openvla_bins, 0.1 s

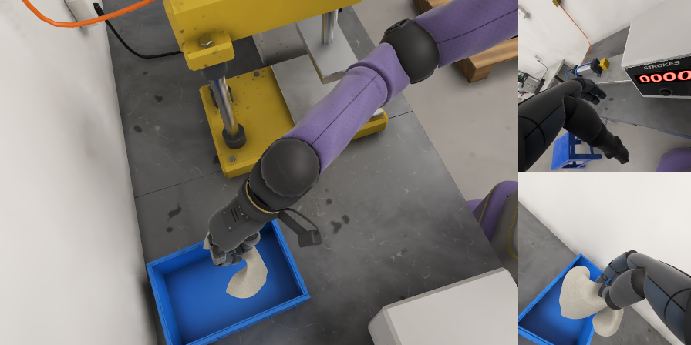R -30 121 652, 10 45 89, -93 35 -7, 0, tips 17 40 102, 26 50 106, 7 50 106. L 527 222 547, 14 39 91, 47 -84 28, 83, tips 17 11 104, 26 -92 107, 7 -92 107. Camera 868, -11 -45 -89

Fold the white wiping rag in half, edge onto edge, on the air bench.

128 128 128 128 128 128 0 128 128 128 128 128 128 128 128 128 128 128 128 128 128 128 255 128 128 128 128 128 128 128 128 128
